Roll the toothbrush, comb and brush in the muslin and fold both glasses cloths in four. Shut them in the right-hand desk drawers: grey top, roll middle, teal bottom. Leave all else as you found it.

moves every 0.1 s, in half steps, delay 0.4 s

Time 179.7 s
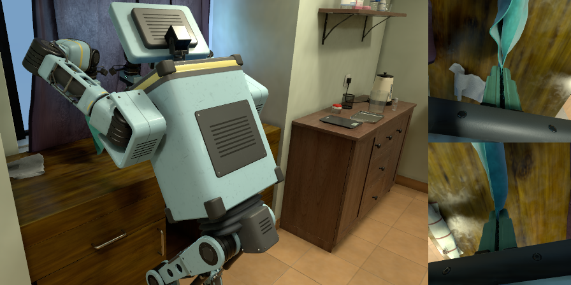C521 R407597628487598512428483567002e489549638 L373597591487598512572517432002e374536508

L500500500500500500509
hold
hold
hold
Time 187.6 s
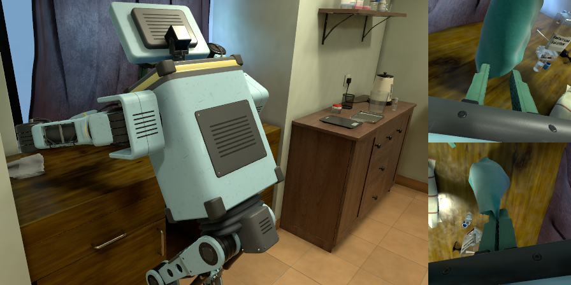C521 R420578640484598507410483539002e502545642 L415619610505534594600500495030e362596500

hold
hold
hold
hold
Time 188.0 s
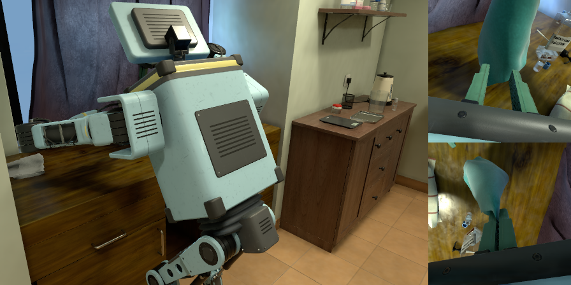C521 R420578640484598507410483539002e502545642 L415619610505534594600500495030e362596500

hold
hold
hold
hold
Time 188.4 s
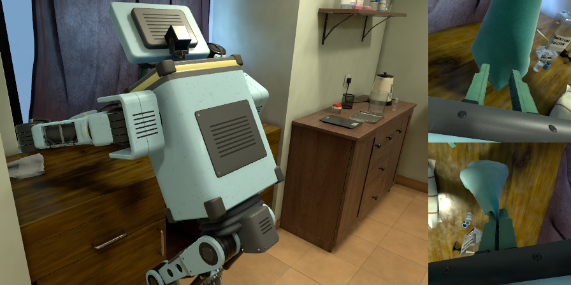C521 R420578640484598507410483539002e502545642 L415619610505534594600500495030e362596500

hold
hold
hold
hold
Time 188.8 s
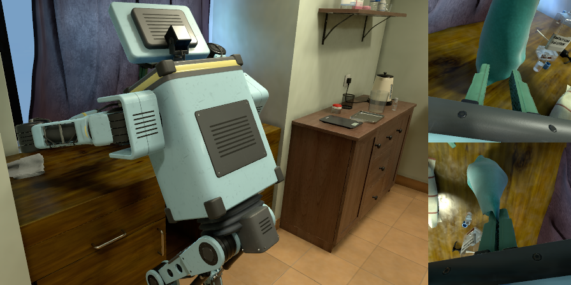C521 R420578640484598507410483539002e502545642 L415619610505534594600500495030e362596500

hold
hold
hold
hold
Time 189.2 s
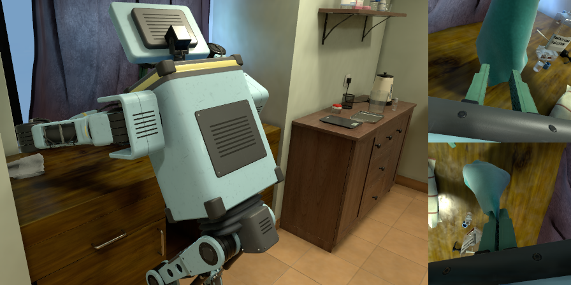C521 R420578640484598507410483539002e502545642 L415619610505534594600500495030e362596500

hold
hold
hold
hold
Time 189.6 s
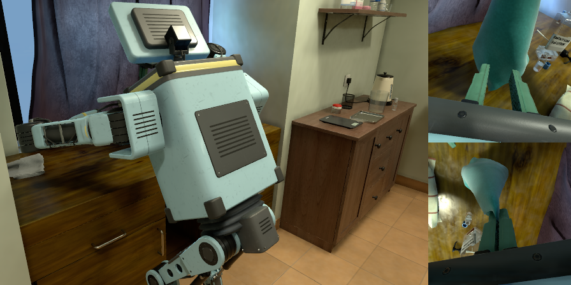C521 R420578640484598507410483539002e502545642 L415619610505534594600500495030e362596500

hold
hold
hold
hold
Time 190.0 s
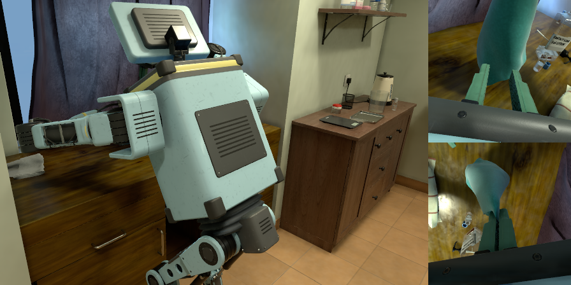C521 R420578640484598507410483539002e502545642 L415619610505534594600500495030e362596500

hold
hold
hold
hold
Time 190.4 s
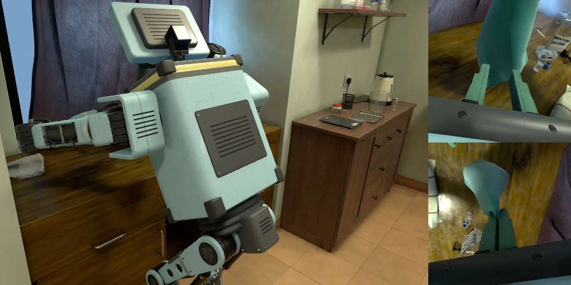C521 R420578640484598507410483539002e502545642 L415619610505534594600500495030e362596500

hold
hold
hold
hold
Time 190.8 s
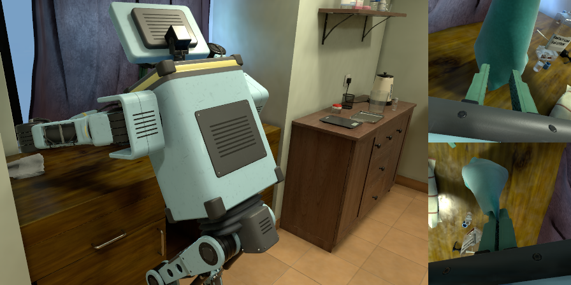C521 R420578640484598507410483539002e502545642 L415619610505534594600500495030e362596500

hold
hold
hold
hold
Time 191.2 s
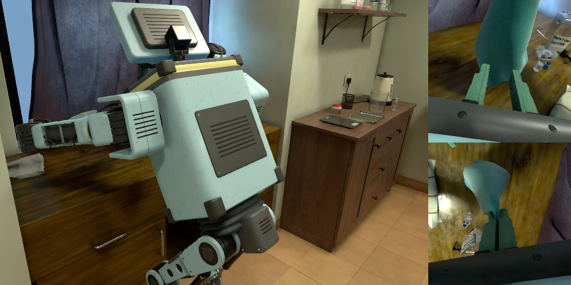C521 R420578640484598507410483539002e502545642 L415619610505534594600500495030e362596500

hold
hold
hold
hold
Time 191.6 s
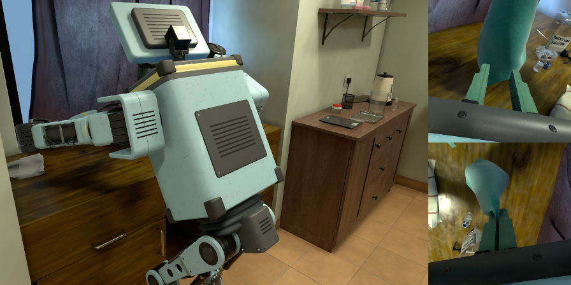C521 R420578640484598507410483539002e502545642 L415619610505534594600500495030e362596500

hold
hold
hold
hold
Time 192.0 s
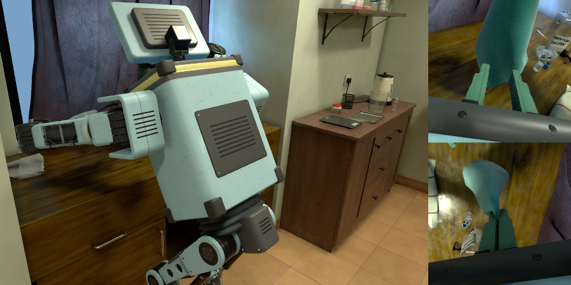C521 R420578640484598507410483539002e502545642 L415619610505534594600500495030e362596500

hold
hold
hold
hold
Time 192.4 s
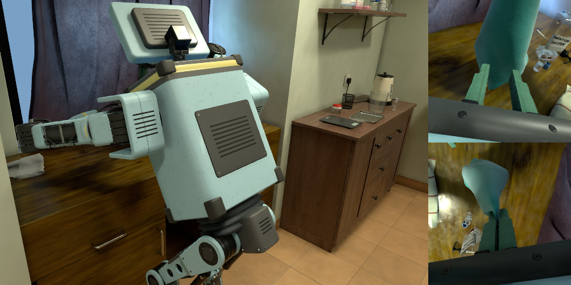C521 R420578640484598507410483539002e502545642 L415619610505534594600500495030e362596500

hold
hold
hold
hold
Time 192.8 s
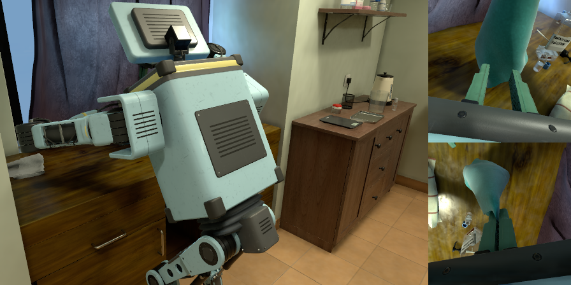C521 R420578640484598507410483539002e502545642 L415619610505534594600500495030e362596500

hold
hold
R500500500500504500500e500490496
R500500500500508498500 L502502500
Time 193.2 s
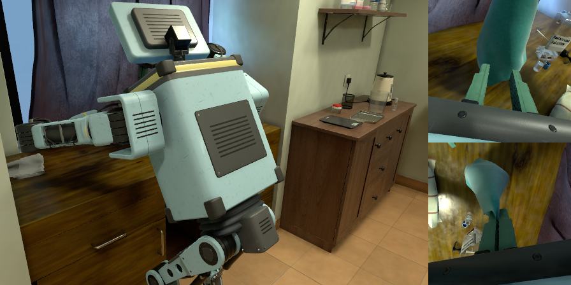C521 R420578640484598507410483539002e502545642 L415619610505534594600500495030e362596500

R500498500500510498500 L502502500500498500500
R500500500500512500500 L502502500
R500500500500512500500 L502502500
R500500500498514500500 L502502500500498500500
R500500500498514500500
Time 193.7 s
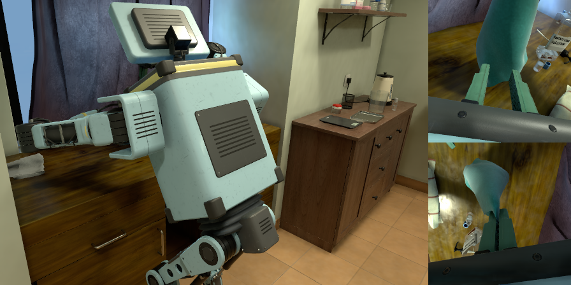C521 R420578640485599507411483543002e502543641 L416619610505534594600500495030e362596500

R500502500500514498500 L502502498498498500500
R502500500500516498500 L502502498498498500500
R502500500500518500500 L502502500500498500500
R502500502500518500500 L502502500500498500500
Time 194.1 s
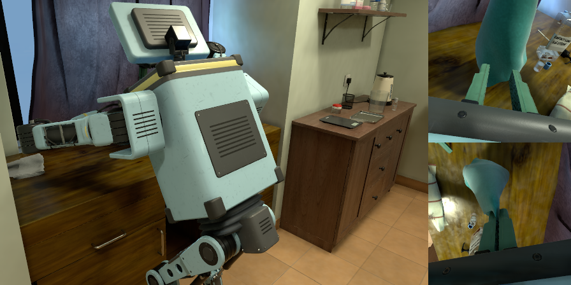C521 R420578640486599508416484551002e501543641 L416619610503534594600500496030e363597500

R502502502498520498500 L502502500500496500500
R500500500498522498500 L504500500500496500500
R498500500500522500500
R500500500500524500500 L502502500500496500500e501496506
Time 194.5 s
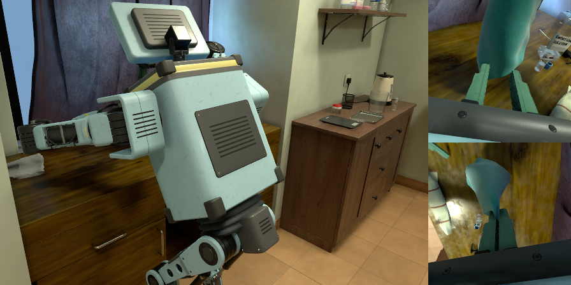C521 R420578640488599510423484562002e501543641 L416620610502535594600500498030e363598501

R502500500498526500500 L502504500e503498508
R502500500498528500500 L504502500500496500500
R502500500498528498500 L504504500500496500500
R500500500498530498500e493490491 L504502500500496500500
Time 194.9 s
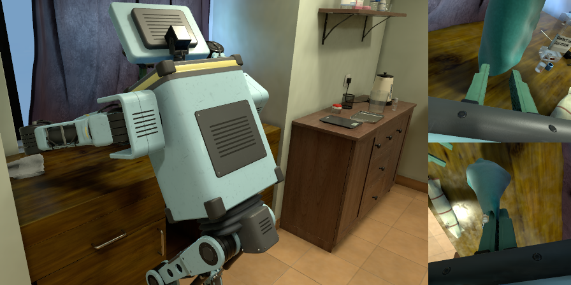C521 R420578640490599511433485573002e500542640 L417620610500535594600500500030e364598502

R500500500498530498500 L502502498498496500500
R500500500498532500500 L502500498498494500500
R500500502498534500500 L504500500500494500500
R502502502498534500500 L504504500500496500500
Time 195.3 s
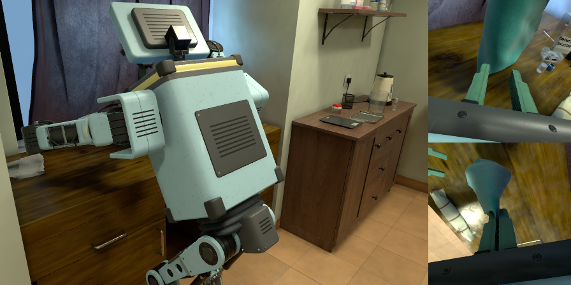C521 R420578640493599511449487585002e498541639 L418621610497535594600500503030e364599504

R502502500498536500500 L504504500500496500500
R500502500498536500500 L504504500500494500500
R500502500498536500500e493492493 L504502500500494500500
R500502500498538500500 L504502500500494500500
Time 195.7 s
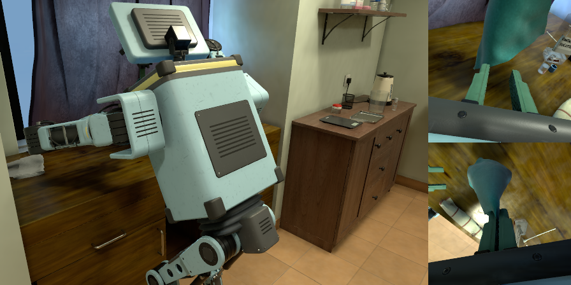C521 R420578640496599511471488595002e497540638 L418621610493535593600500507030e365600506

R502498502498540500500 L506502501500494500500
R502500502498538500500 L506504501498496500500
R502500500498538500500 L504504500498496500500
R500502500498538502500 L502504498500494500500
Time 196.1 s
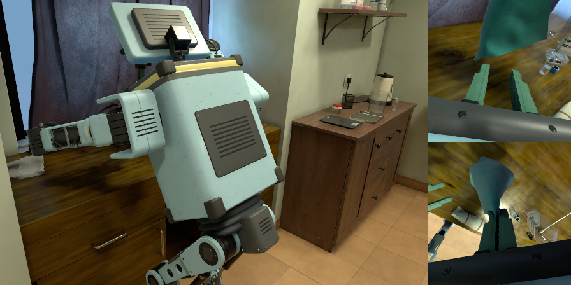C521 R420579641500599510498490599002e496539637 L419622610490535593599500511030e367602508

R500502500498538502500e498494496 L504504498500494500500
R500502502498538502500 L506504499500494500500
R500498500498538502500 L506504501500494500500
R502500500498536500500 L504504500500494500500
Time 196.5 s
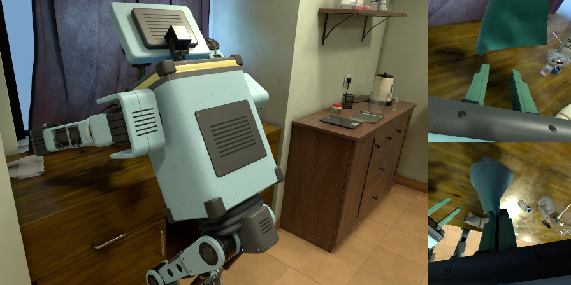C521 R421579641502600508530491595002e495539636 L420622610486536592599500515030e368603510

R502502500498536500500 L504502498
R502502502498536502500 L504502498498496500500
R502500502500534502500 L504502500498494500500
R502500502500532502500e504492498 L504504500500494500500
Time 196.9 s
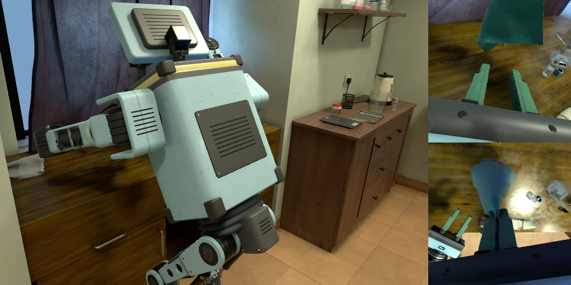C521 R421579641504600506555493583002e494538636 L421623610482536591598500519030e370605512

R500500500498532502500 L504504498500496500500
R498500500498530502500 L502502498500496500500
R500502502500528502500 L502502500500496500500
R500500502500528502500 L502502502500496500500
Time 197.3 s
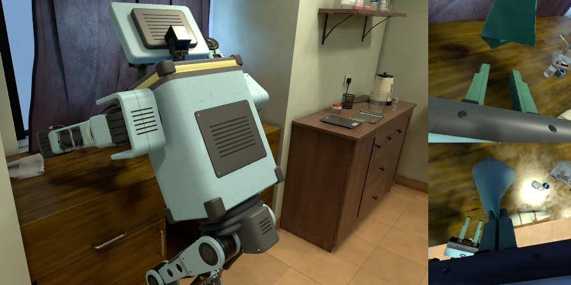C521 R421579641504600504574494567002e495538636 L422624610479537591597500523030e371606514

R502500500500526502500 L502502500500496500500
R500500500500524502500 L504502500500496500500
R500500500500524502500
R500500500500522502500e504492496 L502502500498498500500
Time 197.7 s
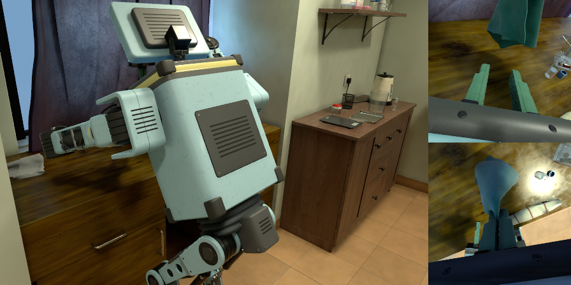C521 R421579642503600503586496551002e495537636 L423624609476537590597500525030e373607515

R500502500500520502500 L502502500498496500500e503496510
R500500500500518500500
R502500502500518500500 L502500500500498500500
R500500500500518502500 L502502500500498500500
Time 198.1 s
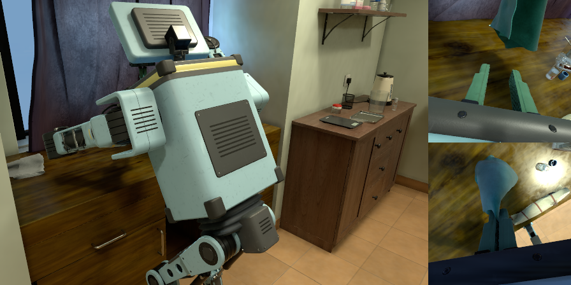C521 R421580642502600502594497533002e496537636 L423625610474537589596500528030e374608516

R500500500500516502500 L502502500
R502500500500514502500 L502502500500498500500
R502500500500514500500
R500500500500512500500 L502502498500498500500
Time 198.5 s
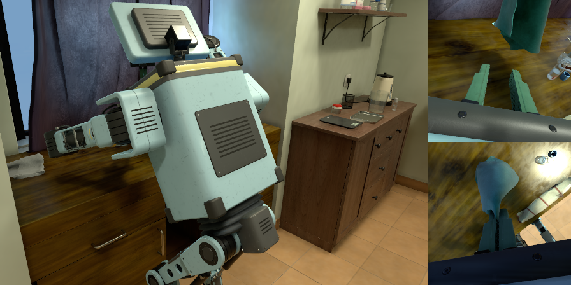C521 R421580642502600502598498522002e496536636 L423625610473538589596500530030e374608518

R500500500500512500500
R500500502500512502500 L502500500500498500500
R500500502500512502500
L500500500
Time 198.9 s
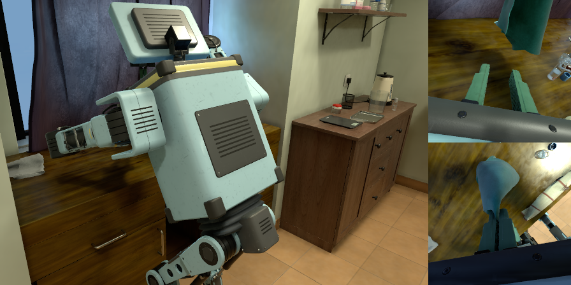C521 R421580642501600501599498511002e497536636 L424625610471538588595500531030e375609518

hold
hold
hold
hold
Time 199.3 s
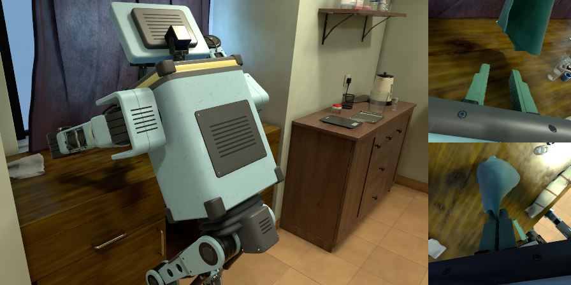C521 R421580642501600501600499503002e497536636 L424625610470538588595500532030e375609519

hold
hold
hold
hold
